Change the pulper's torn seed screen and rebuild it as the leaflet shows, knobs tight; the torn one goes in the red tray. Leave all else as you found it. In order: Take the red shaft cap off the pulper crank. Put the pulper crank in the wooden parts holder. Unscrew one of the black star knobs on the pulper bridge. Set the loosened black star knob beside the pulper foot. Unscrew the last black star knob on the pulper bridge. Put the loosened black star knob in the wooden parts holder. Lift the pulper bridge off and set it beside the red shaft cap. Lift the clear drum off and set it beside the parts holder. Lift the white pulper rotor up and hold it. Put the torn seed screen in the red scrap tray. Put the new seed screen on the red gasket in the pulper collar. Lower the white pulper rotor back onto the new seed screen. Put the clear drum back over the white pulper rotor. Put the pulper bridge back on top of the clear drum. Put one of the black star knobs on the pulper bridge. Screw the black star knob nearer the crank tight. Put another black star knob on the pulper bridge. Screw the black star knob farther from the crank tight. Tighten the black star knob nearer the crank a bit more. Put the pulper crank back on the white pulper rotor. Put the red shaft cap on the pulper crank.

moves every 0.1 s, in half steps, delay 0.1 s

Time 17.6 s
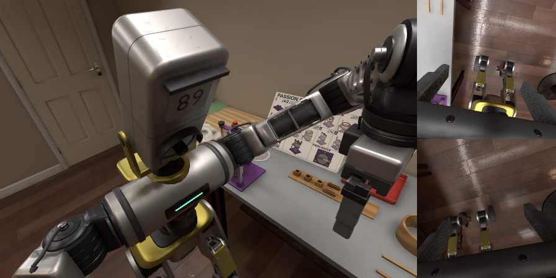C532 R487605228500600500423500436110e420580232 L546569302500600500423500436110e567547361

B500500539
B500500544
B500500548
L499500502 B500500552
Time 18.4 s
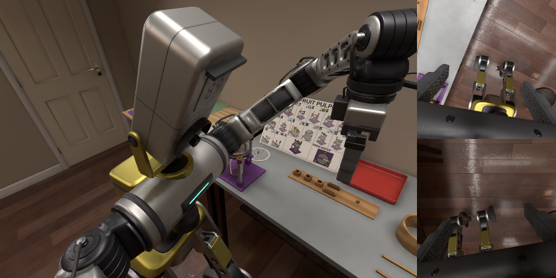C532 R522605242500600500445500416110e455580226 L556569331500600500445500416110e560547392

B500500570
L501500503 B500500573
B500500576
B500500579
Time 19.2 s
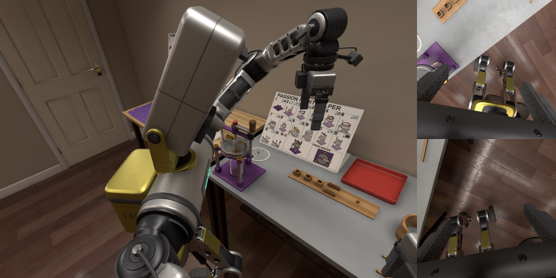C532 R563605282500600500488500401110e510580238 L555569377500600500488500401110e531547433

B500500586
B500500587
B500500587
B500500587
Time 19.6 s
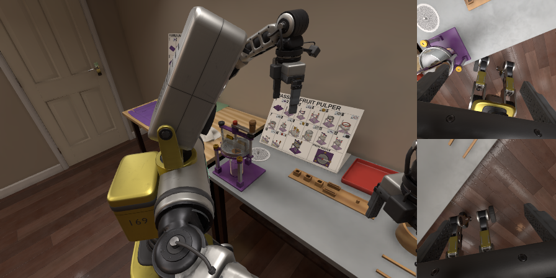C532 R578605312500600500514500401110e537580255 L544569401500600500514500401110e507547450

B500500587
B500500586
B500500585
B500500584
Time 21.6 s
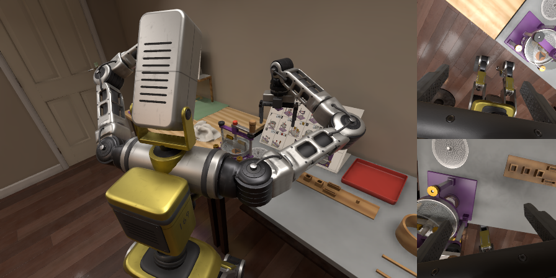C532 R552605434500600500592500462110e579580373 L458569451500600500592500462110e396547443

B500500524
B500500519
R502500501 B500500514
R503500499 L502500501 B500500509
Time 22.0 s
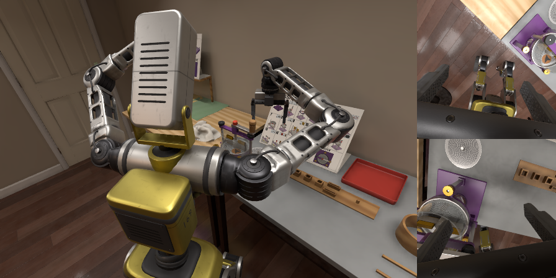C532 R546605440500600500595500468110e577580382 L452569451500600500595500468110e389547438

hold
hold
hold
hold
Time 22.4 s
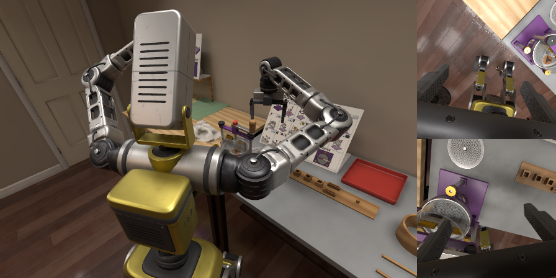C532 R545605441500600500595500469110e577580384 L451569451500600500595500469110e388547437

R472480499500500500460e490474509
R444460498500500500460e482450512
R423450498500500500460e471432518
R413454496500500500478e463424517
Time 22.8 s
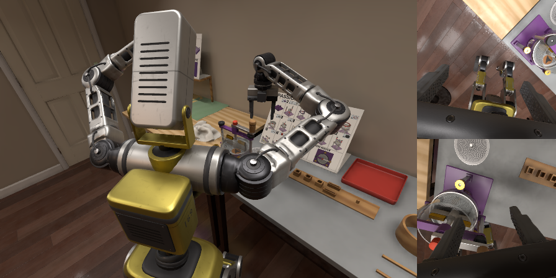C532 R538600441500600500595500469065e575575385 L451569451500600500595500469110e388547437

R406470496e457424515
R408486496e457442519
R423496498e464470524
R442500500e471486523
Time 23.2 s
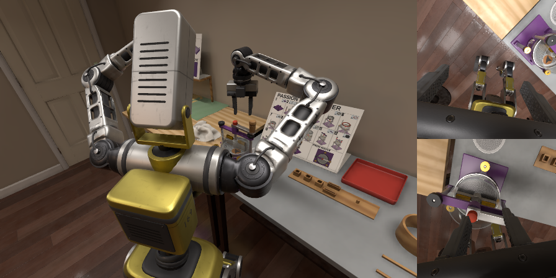C532 R518594440501600500595499469048e566560389 L451568451500600500595500469110e388547437

R468500500
hold
hold
hold
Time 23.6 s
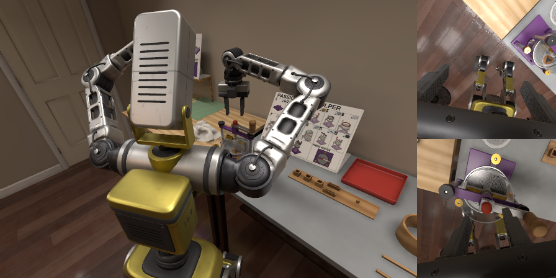C532 R512594440500600500595500469048e562558392 L451569451500600500595500469110e388547437

R500524500
R498546499
R500552500
R502540501
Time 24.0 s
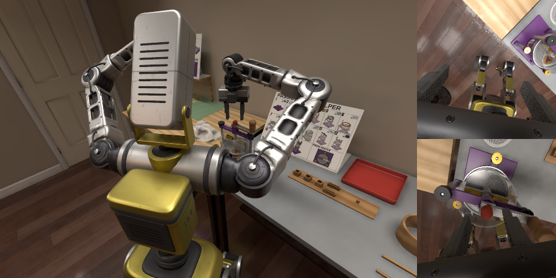C532 R512600440500600500595500469048e564560392 L451569451500600500595500469110e388547437

R500524500
hold
hold
hold
R500498500500498500460
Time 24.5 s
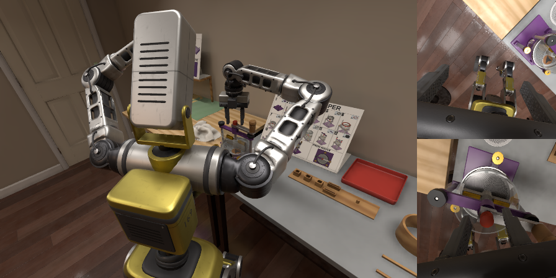C532 R512605440500600500595500469048e565563393 L451569451500600500595500469110e388547437

R500498500500498500460
R498500499500500500464
hold
hold
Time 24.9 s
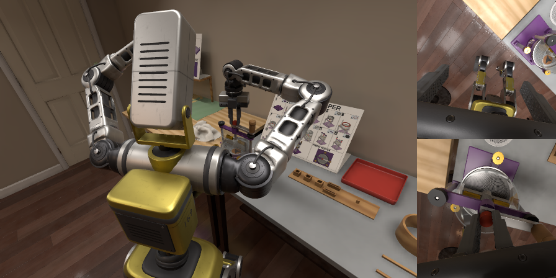C532 R512605440500600500595500469019e565563393 L451569451500600500595500469110e388547437

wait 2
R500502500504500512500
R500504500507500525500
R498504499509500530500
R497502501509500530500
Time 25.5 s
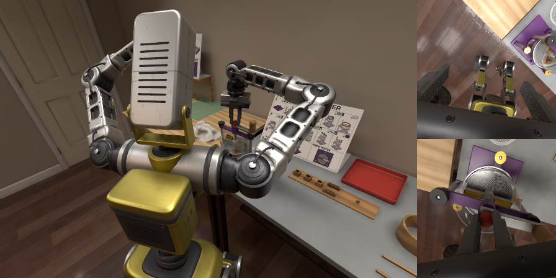C532 R512605440495600502595505469019e568565390 L451569451500600500595500469110e388547437

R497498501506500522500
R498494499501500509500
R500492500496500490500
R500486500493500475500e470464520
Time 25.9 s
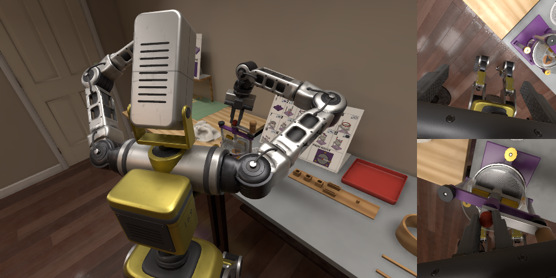C532 R512604440479597507593522470019e572569387 L451569451500600500595500469110e388547437

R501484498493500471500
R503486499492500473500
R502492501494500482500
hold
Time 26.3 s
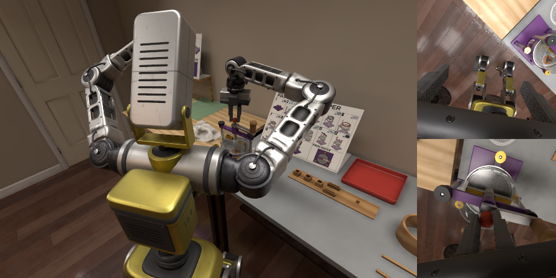C532 R512601440497600501595503469020e565562391 L451569451500600500595500469110e388547437

hold
hold
R511474505499508502500
R528450512499520502500
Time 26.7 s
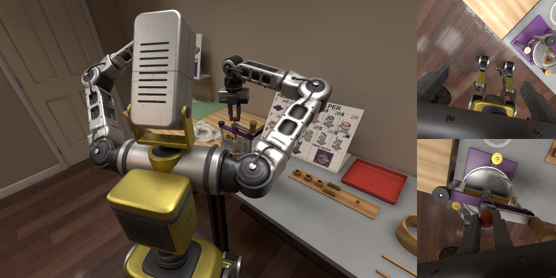C532 R512601440500600500595500469019e564561392 L451569451500600500595500469110e388547437

R553462524500542500500
R571498532500560500500
R573542533500566500500
R566574530500564500500e525526487
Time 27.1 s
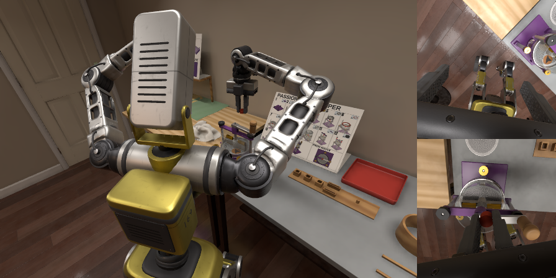C532 R522594445499600500582500443019e565560390 L451569451500600500595500469110e388547437

R556590526501560498500
R551594523501558498500
R549598523500556500500
R551598523502556501500
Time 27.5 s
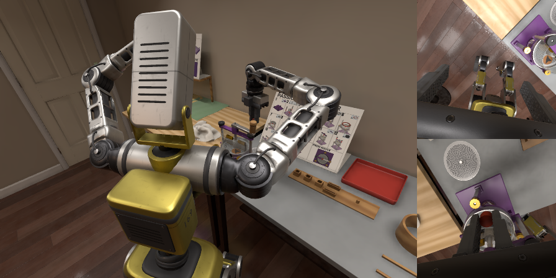C532 R534610450500600500553500415019e570567388 L451569451500600500595500469110e388547437

R551596523503556499500
R549594523501556498500
R549594523500556500500
R549596523500556500500e501538509
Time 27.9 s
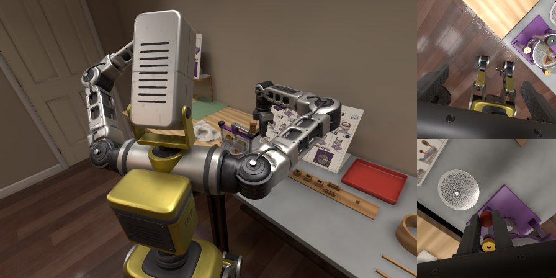C532 R544631455500600500513500401019e573576389 L451569451500600500595500469110e388547437

R550596521502556501500e497534512
R549596523503554499500e494538515
R545592521501550498500e491548516
R540588519500544500500e487546521
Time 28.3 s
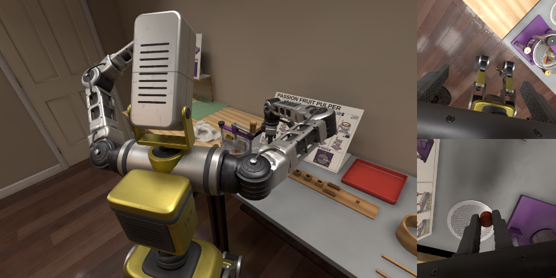C532 R557654460500600500466500406019e572584391 L451569451500600500595500469110e388547437

R523574512502528501500e489538517
R508556506503512499500
R502540501
R500528500
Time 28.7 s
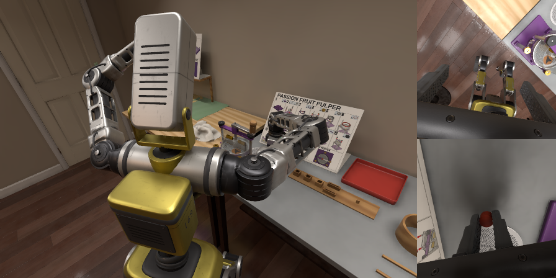C532 R562671463500600500446500416019e570593394 L451569451500600500595500469110e389548437

R500516500
hold
hold
R498502499499500502529
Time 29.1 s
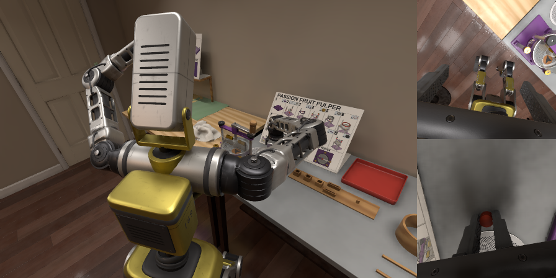C532 R563674463500600501446501416019e569595395 L451569451500600500595500469110e389548437

hold
R500500500
R499498502
R499498502
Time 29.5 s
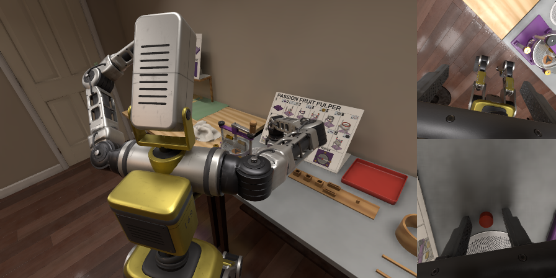C532 R562675463499600500446500416048e569595395 L451569451500600500595500469110e389548437

hold
hold
R498466499
R494430498
R485406494500504500500
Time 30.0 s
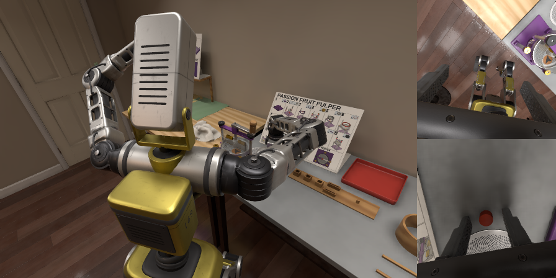C532 R562672463499600500446500416048e570594394 L451569451500600500595500469110e389548437

R475400487498506499500
R469396485498508499500
R466394484500508500500
R466394484500508500500
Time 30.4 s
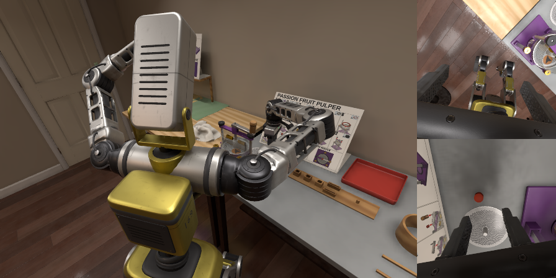C532 R558654461500600500444500417048e572583391 L451569451500600500595500469110e389548437

R466394484498508499500e496448490
R465394485498508499500e490446492
R465396485499508502500e488448493
R464398483499508502500
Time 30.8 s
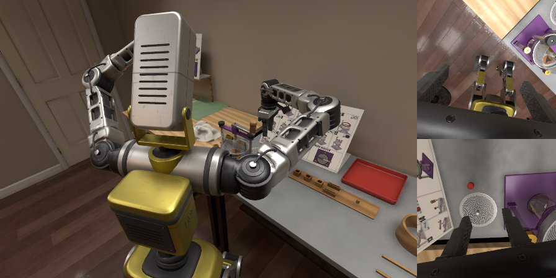C532 R550628457501600501438501422048e572572388 L451569451500600500595500469110e389548437

R460398481500508500500
R448404478498508499500
R436416471498508499500
R421438465500510500500
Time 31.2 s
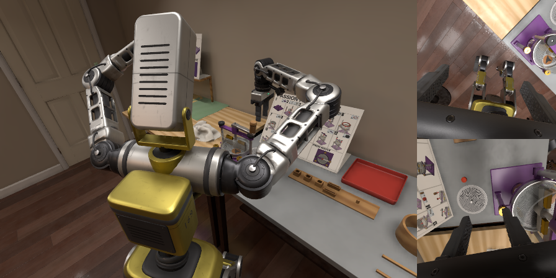C532 R541606453500600500433500426048e568562387 L451569451500600500595500469110e389548437

R409460458500510500500
R404482456499508502500
R407500459499506502500e479476504
R431526469501506503500
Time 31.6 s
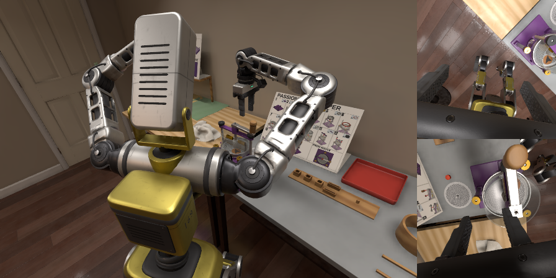C532 R525596445501600501429501430048e564555387 L451569451500600500595500469110e389548437

R459544483
R485550494501502503500
R497546501501500503500
R500526500
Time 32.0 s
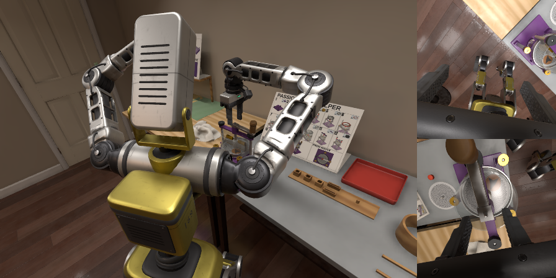C532 R512604440500600501426501432048e563555388 L451569451500600500595500469110e389548437

hold
R500500500
hold
R502500501500498500460
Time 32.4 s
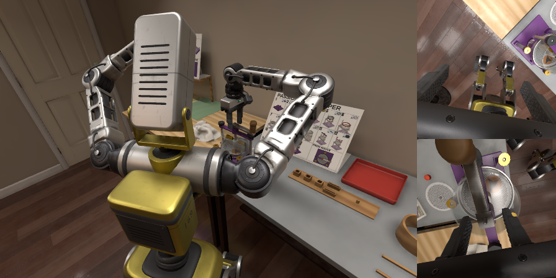C532 R512607440499600502426500432048e564557388 L451569451500600500595500469110e389548437

R501500503500494500460
R501500503500492500467
R500500500500494500500
R500500500
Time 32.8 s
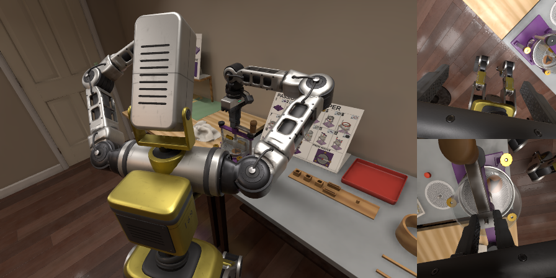C532 R512607440499600502429500429021e564557389 L451569451500600500595500469110e389548437

hold
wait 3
R500492500498500499500
R500484500497500497500
R500476500
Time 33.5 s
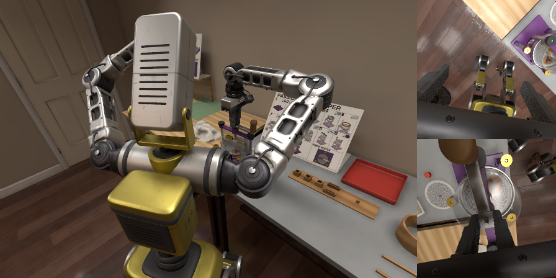C532 R512606440499600501430500429021e564557389 L451569451500600500595500469110e389548437

R500470500
R500468500
R500468500
R500478500
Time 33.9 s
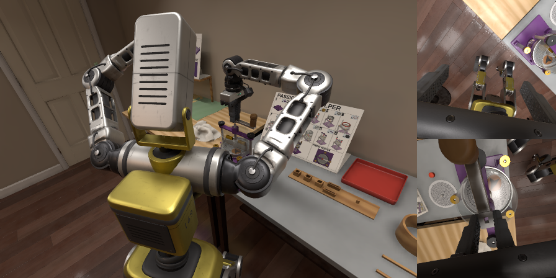C532 R512600440500600500430500429021e562555389 L451569451500600500595500469110e389548437

hold
hold
hold
R524500473498502499500
R549500445498506499500
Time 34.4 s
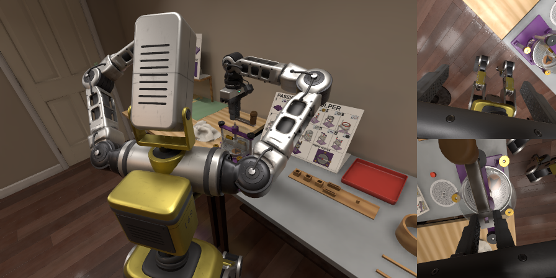C532 R512598440500600500430500429021e562554389 L451569451500600500595500469110e389548437

R568500426500508500500e560510423
R572504422500508500500e560516412
R572518422498510499500
R569534423498512499500
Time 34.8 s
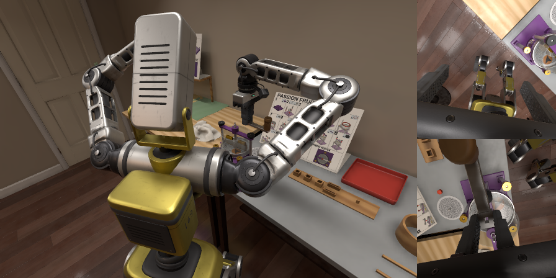C532 R525598426500600501426501433021e573556374 L451569451500600500595500469110e389548437

R563556431498510499500
R555574441498510499500
R544588451498510499500
R537596459500510500500
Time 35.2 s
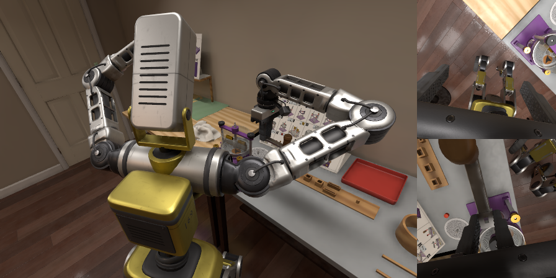C532 R538610411500600500421500439021e584568356 L451569451500600500595500469110e389548437

R532600466500510500500e516552446
R529600467500510500500e512550446
R529600467500508500500e506550448
R529602467498508499500e504546450
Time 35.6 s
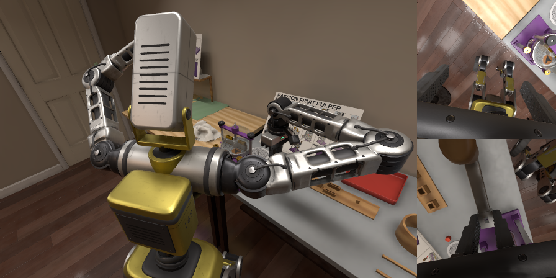C532 R546631403500600500417500445021e588580344 L451569451500600500595500469110e389548437

R531602467498510499500e500542452
R530600469500510500500e495534455
R528598470500508500500
R524592473501508498500
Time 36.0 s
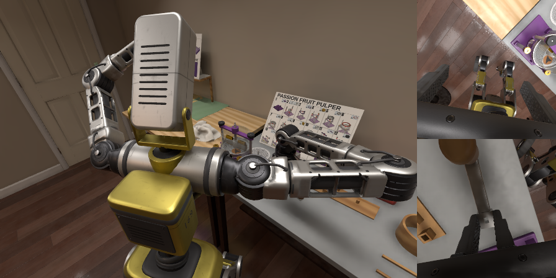C532 R552654396500600499413499451021e588589334 L451569451500600500595500469110e389548437

R514576482
R506558492
R501542498
R500528500
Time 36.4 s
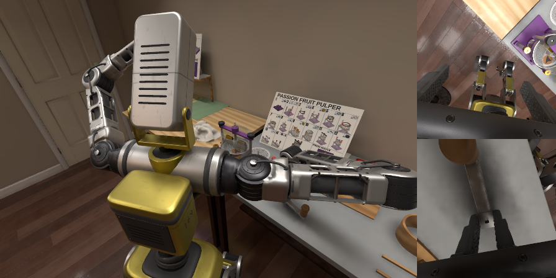C532 R556671392500600500411500454021e587592332 L451569451500600500595500469110e389548437

R500514500
hold
hold
R500502500501500503527
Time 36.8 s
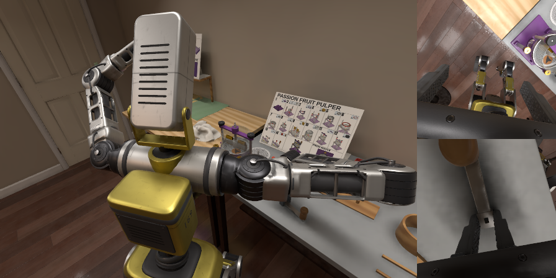C532 R556674392501600499411500454021e588592334 L451569451500600500595500469110e389548437

hold
R500500500
hold
hold
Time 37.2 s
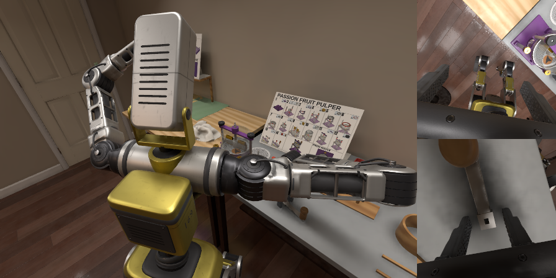C532 R556675392500600499411500454048e588592334 L451569451500600500595500469110e389548437

hold
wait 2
R500468500
R500436500500502500500
R498418504500508500500
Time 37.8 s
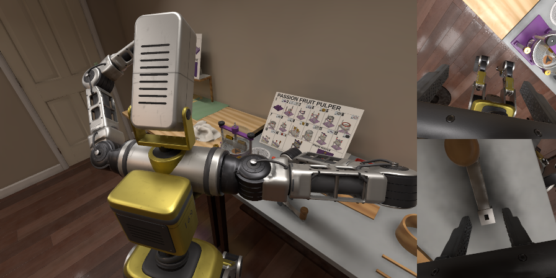C532 R556670392500600500411500454048e587592332 L451569451500600500595500469110e389548437

R495410507500516500500
R489404511500532500500
R485400515498544499500
R481398520498550499500
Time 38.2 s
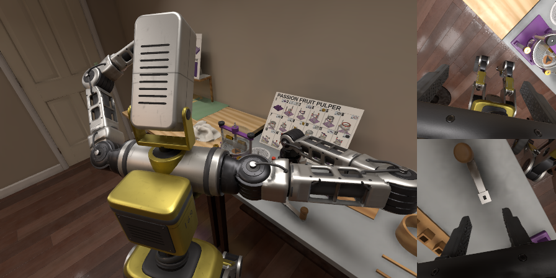C532 R554650394500600501405500470048e587591329 L451569451500600500595500469110e389548437

R481396520500552500500
R481396520500552500500
R483398521497552501500
R483398521497554501500
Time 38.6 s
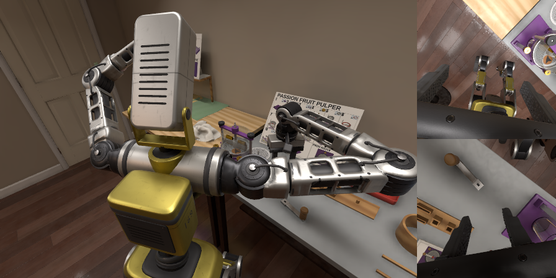C532 R551631398500600501400500503048e588585336 L451569451500600500595500469110e389548437

R480398522500554500500e493448547
R472402530500556500500e488438554
R464408539500560500500
R452422552500562500500
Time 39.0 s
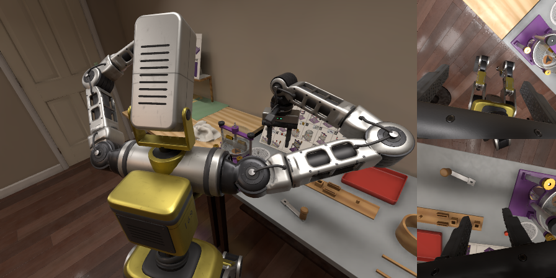C532 R546609403500600500409500542048e587575347 L451569451500600500595500469110e389548437

R444440561500562500500
R437460569500562500500
R432478576500560500500e451442577
R428490578500556500500
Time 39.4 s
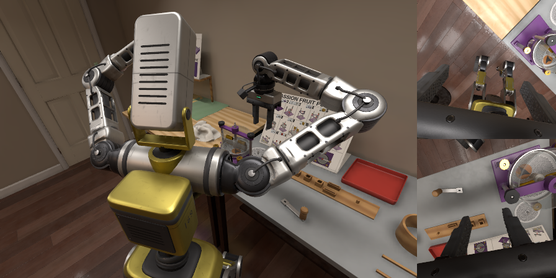C532 R533595417500600500442500581048e580561363 L451569451500600500595500469110e389548437

R428498578500552500500
R428504578502552501500
R428508578502552501500
R431514577502552501500
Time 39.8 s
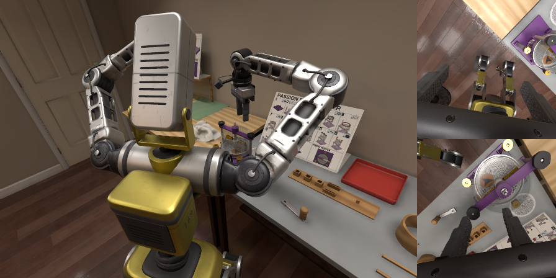C532 R519594432501600499473501596048e567552380 L451569451500600500595500469110e389548437

R431522577502552501500
R434532574502552501500
R442542567502548501500
R459550546502534501500
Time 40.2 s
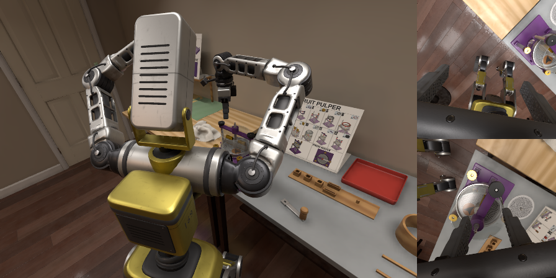C532 R502600450500600499516501599048e551550395 L451569451500600500595500469110e389548437

R478554526502518501500
R494552510
R499542502
R502524501500500500500
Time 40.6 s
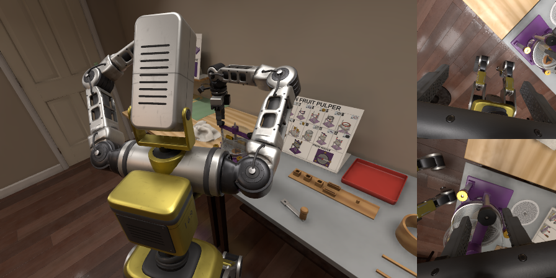C532 R498610455500600500528500596048e545553401 L451569451500600500595500469110e389548437

R502508501
hold
hold
R501500498500500500460
